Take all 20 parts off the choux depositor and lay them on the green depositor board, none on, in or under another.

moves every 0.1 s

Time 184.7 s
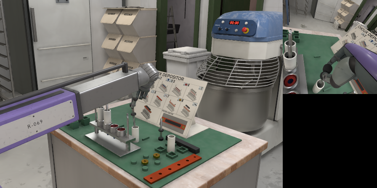C516 R491607573473596508499492600005t515529622i515565622m507533570r492529564l483531556e491565523

R503485498501494495500
R504492497502490491500
R506496496502488488500
R506498496502486486500
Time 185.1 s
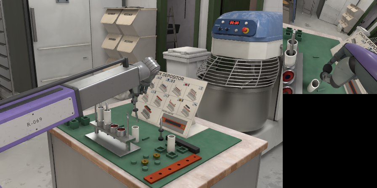C516 R492603573480598507489491599005t515529622i515565622m507533570r492529564l483531556e491560524

R507499496502486486500
R506499496502486486500
R507499495502486486500
R506498495502486486500
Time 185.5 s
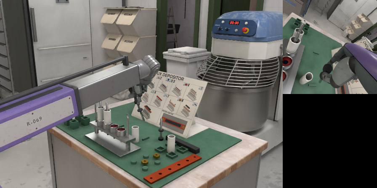C516 R496604571500600508466493594005t515529622i515565622m507533570r492529564l483531556e492559524

R507498495502486486500
R507500495503486487500
R508503495504486487500
R509508495506486488500
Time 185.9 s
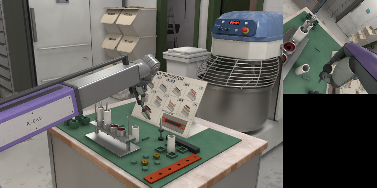C516 R500604570516598513448497585005t515529622i515565622m507533570r492529564l483531556e492558524

R509511495507485489500
R510515494508485490500
R510517494509485491500
R510518494510485491500
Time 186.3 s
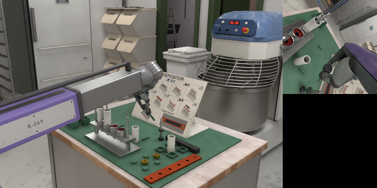C516 R504610569526593527431498573005t515529622i515565622m507533570r492529564l483531556e494565520

R511518494510485491500
R511518494510486491500
R511518494510486491500
R510517495509487492500
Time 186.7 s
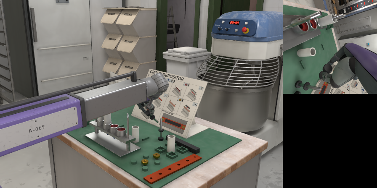C516 R508618568530584545418498557005t515529622i515565622m507533570r492529564l483531556e499574515

R508513496507489494500
R505508497504493496500
hold
hold
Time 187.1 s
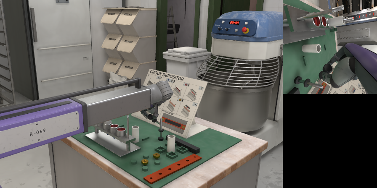C516 R511621568530579554412500548005t515529622i515565622m507533570r492529564l483531556e502579513

hold
R500507499501499500500
R501516499503499499500
R501524499504498499500
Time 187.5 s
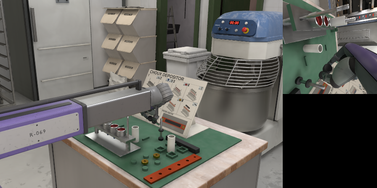C516 R511625568529578555412500547005t515529622i515565622m507533570r492529564l483531556e503582513

R501527499504498498500
R500527499503498498500
R500523499503499498500
R500518498
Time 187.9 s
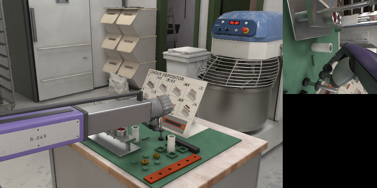C516 R511635568530575559411500545005t515529622i515565622m507533570r492529564l483531556e503593512

R500514498
R499512497
R497511496
R497510494
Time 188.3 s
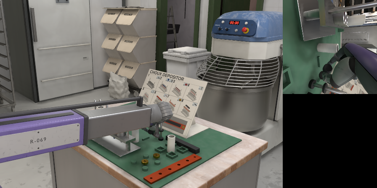C516 R511641568530574560411500545005t515529622i515565622m507533570r492529564l483531556e503598511

R497510494
R497511494
R497511494t500513496i502487497
R497511495
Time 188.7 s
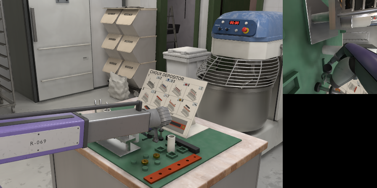C516 R510646566530574560411500545005t515529622i515565622m507533570r492529564l483531556e502602510

R498511496
R499510496
R499509497
R499507497
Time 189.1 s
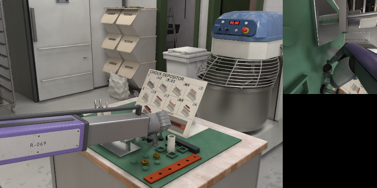C516 R509650565530574560411500545005t514529622i515565622m507533570r492529564l483531556e501606509

R499506498
R499503498
hold
hold
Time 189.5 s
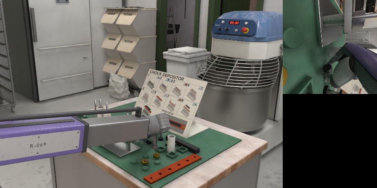C516 R509652564530574560411500545005t514529622i515565622m507533570r492529564l483531556e501608508

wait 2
Rt502509498i502490498
Rt501503499i501497499r500500499
Rt500499500i500501500r500500501
Rr499500500
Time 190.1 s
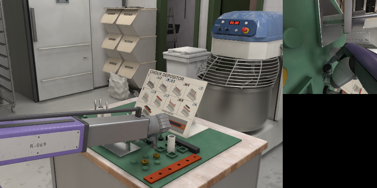C516 R509652564530574560411500545006t515528622i516566622m507533570r492529565l483531556e501608508

Ri499501500r500500499
R500499499t500499500r500500499
Rt500497500i500503500
Rt499496500
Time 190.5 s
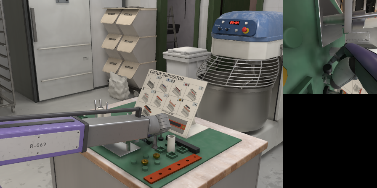C516 R509652564530574560411500545010t514526622i515568622m507533570r492529565l483531557e501608508

Rt500497500m500500502r500500501l500500501
Rt501498500i500502500m500500506r499501505l500500506
Rm500500509r499501505l499500505
Ri499502500m500502508l499501509
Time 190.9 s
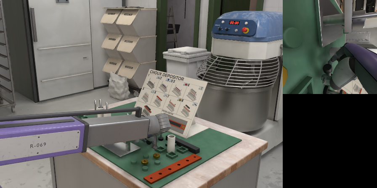C516 R509652564530574560411500545013t515523622i516571623m507533577r492529570l482531561e501608508

Rt500499500m500501505r500501503l500500504
Rm500501503r500501503l500501503
Rm499501503r500501503l501500505
R500495499m499501503r500501503
R499491499m500501503r500501503l500501504
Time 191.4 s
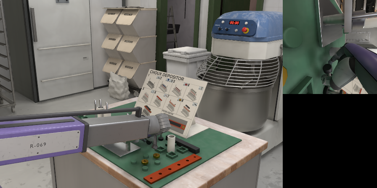C516 R509652564530574560411500545015t515523622i515572623m506534582r492531575l482531568e501607508

R499488499m500501503r500500502l500501502
R500487498m500501503r500500502l500501502
R500483498m500501503
R500478497m500501502
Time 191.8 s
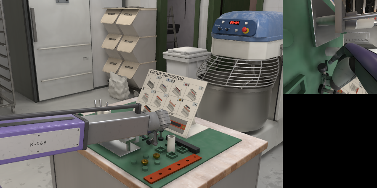C516 R509647564530574560411500545016t515523622i515572623m507535586r492531578l482532570e501603508

R499472497
R500470496
R500473496
R500478497
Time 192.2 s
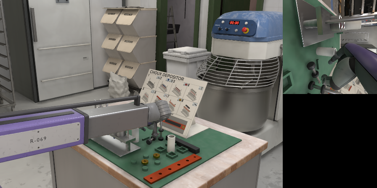C516 R509636563530574560411500545016t515523622i515572623m507536587r492531578l482532570e501594507

R500487498
hold
hold
hold
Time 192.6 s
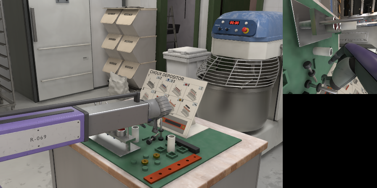C516 R509633563530574560411500545016t515523622i515572623m507536587r492531578l482532570e501591507

R497490499498504502500t500503500
R495480500497508503500t500505500i500498500
R493470501495513504500
R492465502494516505500t500504500
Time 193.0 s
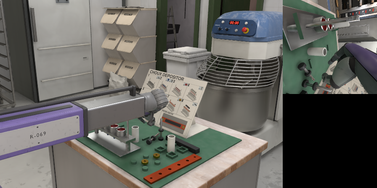C516 R508625563534579552417499556011t515527622i515570623m507536587r492531578l482532570e497585507

R491463503493518506500i500499500
R491463503493518506500i500499500
R491466503494518506500i500498500
R489470503495518506500
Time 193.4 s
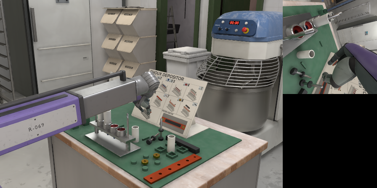C516 R504612564537586535433498575009t515529622i515569623m507536587r492531578l482532570e489571510

R488475503495518507500
R487478504496518508500i500498500
R486481505497518508500
R485483505497518509500i500499500
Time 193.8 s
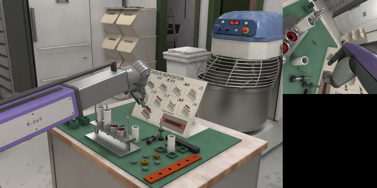C516 R499604566535591521454497589008t515529622i515567623m507536587r492531578l482532570e481562513

R484485505497517509500t500505499i500498500m500500499r500500499l501500500
R485485504497518509500t500501500i500501500m499500500
R485486504497518509500
R486486504497518509500t500498501i500499500m500500501l500500501
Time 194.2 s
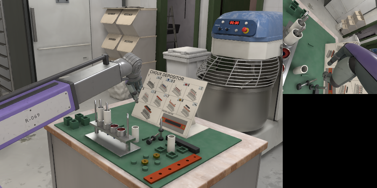C516 R493600568526596510478496597006t515530622i515567623m506536587r492531578l482532570e474556517

R485487505498518508500i500499500
R484488504498518508500t500499500
R482490503498518508500
R481491503499518507500l500501500
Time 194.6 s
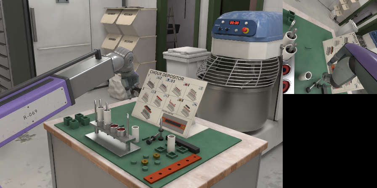C516 R486596570517599501503498600007t515529622i515566623m506536587r492531578l482532571e467551521

R481493503500519506500
R480496502500519506500
R479498501501519505500
R478499501501519504500
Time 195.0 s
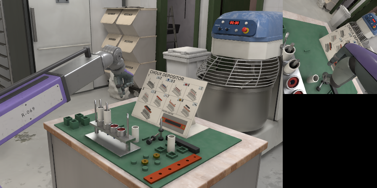C516 R478594571509600499529499596007t515529622i515566623m506536587r492531578l482532570e457550523

R478500501501520504500
R479501501502520504500
R478502501502520503500
R478502500502519503500
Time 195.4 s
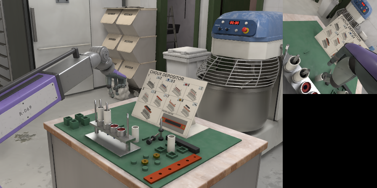C516 R469595572504600499554499584007t515529622i515566623m506536587r492531578l482532570e445551525

R478503500501519503500
R479505500501519503500
R482510499501516502500
R487513497500512502500
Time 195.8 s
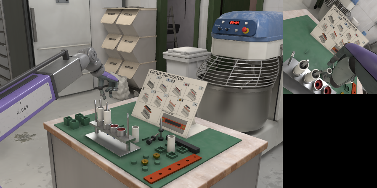C516 R461599573500600500572500569007t515529622i515566623m506536587r492531578l482532570e434553528

R493510497500506501500
hold
hold
R500499499500500500500
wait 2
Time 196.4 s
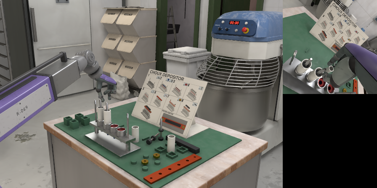C516 R460601572500600500575500566007t515529622i515566623m506536587r492531578l482532570e432555528

R501504499
R501509499
R501512499
R500512498t500502500i500498500
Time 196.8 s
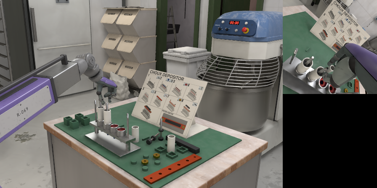C516 R460605573500600500575500567007t515529622i515566623m506536587r492531578l482532570e432558528

R500511498t500505500i501495499
R500509498i501495499
R500505499t500505500i500498500
Rt500504500i499503501
